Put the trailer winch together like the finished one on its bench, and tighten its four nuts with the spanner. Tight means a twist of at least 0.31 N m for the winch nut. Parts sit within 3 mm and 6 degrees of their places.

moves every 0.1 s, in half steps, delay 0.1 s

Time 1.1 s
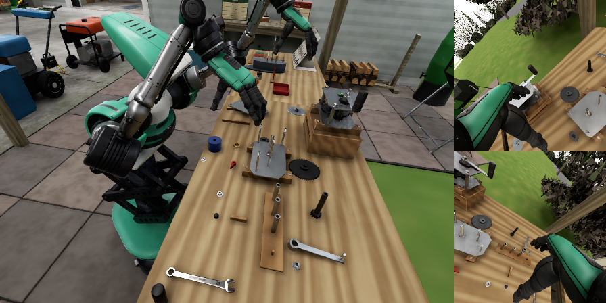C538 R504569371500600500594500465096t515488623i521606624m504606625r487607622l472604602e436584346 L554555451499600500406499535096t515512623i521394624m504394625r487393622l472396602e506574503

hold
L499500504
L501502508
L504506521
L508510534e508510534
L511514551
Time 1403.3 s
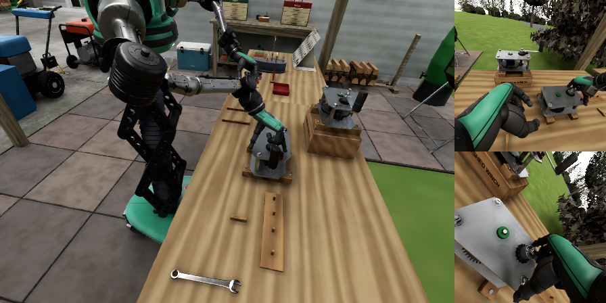C538 R536619401497597475600500490071t515488623i516606624m506543575r490540566l479539560e452545360 L521592475493572431400499509017t515475624i515430625m506457574r490460566l479460559e477530588

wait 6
R498500500
R496500499
hold
R496500499
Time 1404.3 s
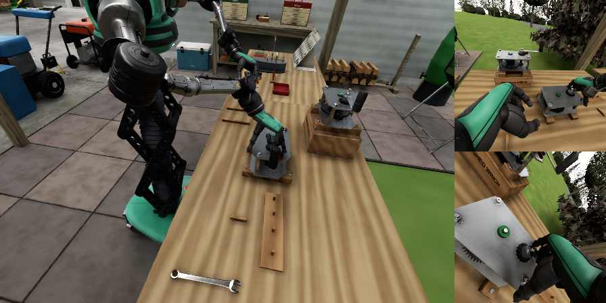C538 R535619400497597475600500490071t515488623i516606624m506543575r490540566l479539560e452545360 L521592475493572431400499509017t515475624i515430625m506457574r490460566l479460559e477530588

R496498501
R496498501
R496498499
R496500499
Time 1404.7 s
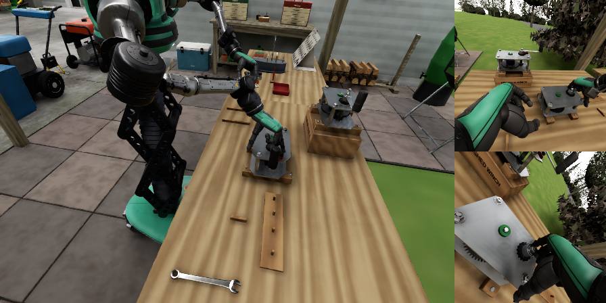C538 R534619401497597475600500490071t515488623i516606624m506543575r490540566l479539560e452545359 L521592475493572431400499509017t515475624i515430625m506457574r490460566l479460559e477530588

hold
hold
hold
hold
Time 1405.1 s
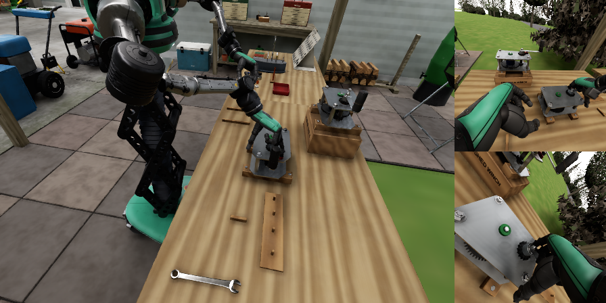C538 R534619400497597475600500490071t515488623i516606624m506543575r490540566l479539560e451545359 L521592475493572431400499509017t515475624i515430625m506457574r490460566l479460559e477530588

hold
R502496500 Lt500501500
R506492501 Lt500502500i500498500
R506482499 L500498502
R506470501 Lt500502500i500498500
R502458500 L499498504t500503500i500497500
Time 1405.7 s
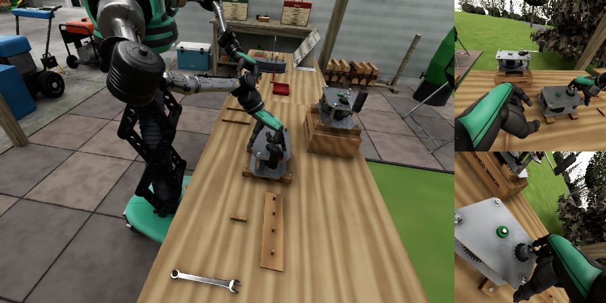C538 R535617400497597475600500490071t515488623i516606624m506543575r490540566l478539560e452545359 L521592475493572431400499509020t515477624i515429625m506457574r490460566l479460559e477530588

R502448500 L497498504i500498500
R500442500 L497496506t500505500i500495500
R498440500 L497496506t500502500i500498500
R496440501 L499496506t500507500i500494500
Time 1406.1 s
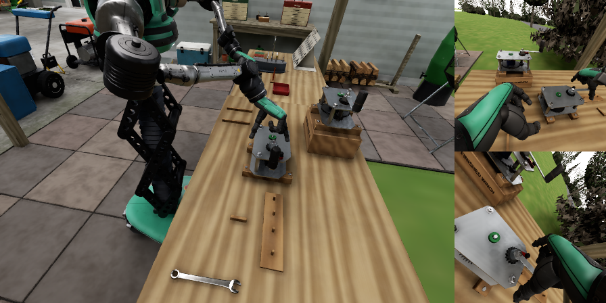C538 R535605400497597475600500490071t515488623i516606624m506543575r490540566l479539560e450540358 L520591476493572431400499509026t515481624i515424625m506457574r490460566l479460559e476529589

R496440501 L499496506t500502500i500499500
R496442499 L499494508t500507500i500494500
R492442497 L497494508t500502500i500498500
R481452490502500498500 L497496508t500507500i500493500
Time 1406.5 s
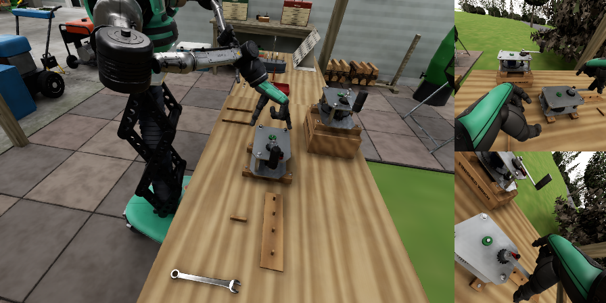C538 R534593400498597475600500490071t515488623i516606624m506543575r490540566l479539560e449537356 L520590478493572431400500509034t514487625i515419625m506457574r490460566l479460559e474529590

R469462480507502495500 L499496506t500502500i500498500
R459474470510504492500 L497494506t500506500i500494500
R454478463512504490500 L495494505t500502500i500498500
R452480463512502490500e413448488 L497496508t500507500i500493500
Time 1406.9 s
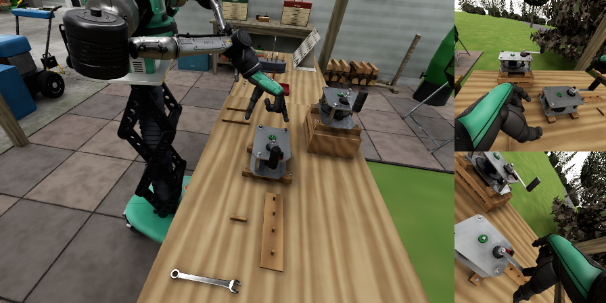C538 R528587396502598479599496489071t515488623i516606624m506543575r490540566l479539560e441531354 L520590479493572431400499509041t514492625i515414626m506457574r490460566l479460559e474528591

R452480465512502490500 L499496508t500503500i500497500
R454482465512504490500e408454503 L499496508t500508500i500493500
R454476463512504490500 L499492506t500504500i500497500
R454478463512504490500 L499496504t500508500i500492500
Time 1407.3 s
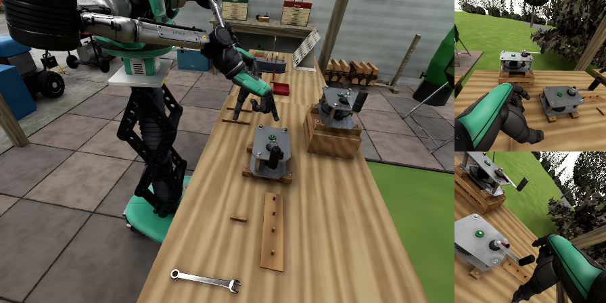C538 R517582388510599488598489486071t515488623i515606624m506543575r490540566l479539560e418517353 L519589480493572431400499509053t514499625i515407626m506457574r490460566l479460559e472528592

R456480465512502490500 Lt501504500i501496500
R462484473512502492500 L500498502t501508499i501493499
R469488478509502494500 L499498504t500504500i500496500
R481492484 Lt500508498i500492498
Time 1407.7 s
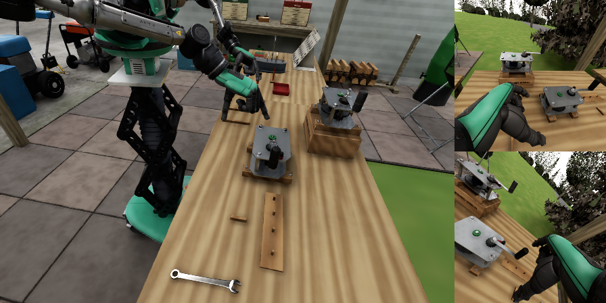C538 R510579382516599496597484483071t515488623i515606624m506543575r490540566l479539560e403509359 L519588481493572431400500509065t515508624i515399625m506457574r490460566l479460559e471528593

R488494490502502498500 Lt500505499
Li500497499
L500500500
hold
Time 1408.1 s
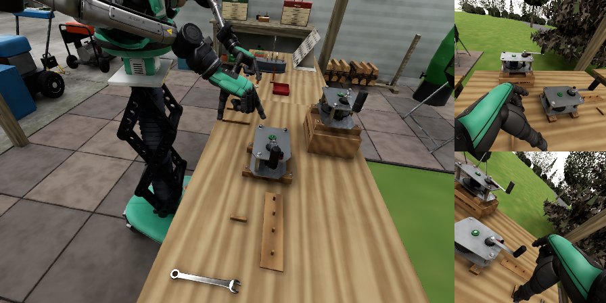C538 R508578381517599497597483482071t515488623i515606624m506543575r490540566l479539560e400507360 L519588481493572431400499509071t515512623i515395624m506457574r490460566l479460559e471527593

hold
hold
hold
hold
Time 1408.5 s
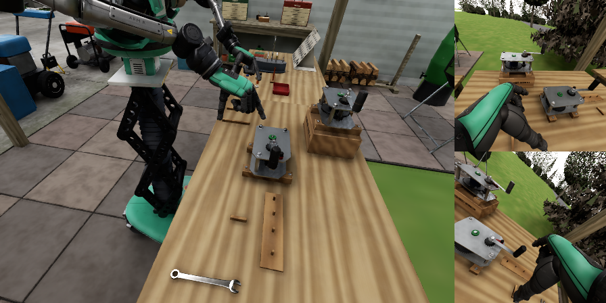C538 R508578381516599497597483482071t515488623i515606624m506543575r490540566l479539560e400508360 L519588481493572431400499509072t515512623i515395624m506457574r490460566l479460559e471527593

hold
hold
hold
hold
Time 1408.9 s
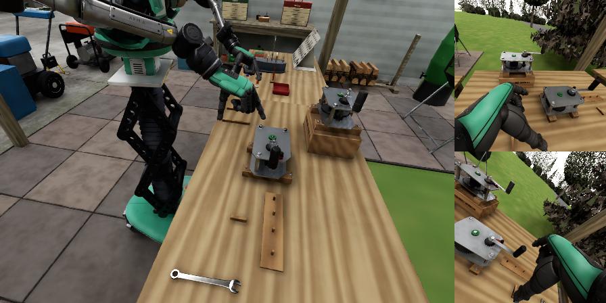C538 R508578381516599497597483482071t515488623i515606624m506543575r490540566l479539560e400508360 L519588481493572431400499509072t515512623i515395624m506457574r490460566l479460559e471527593

done
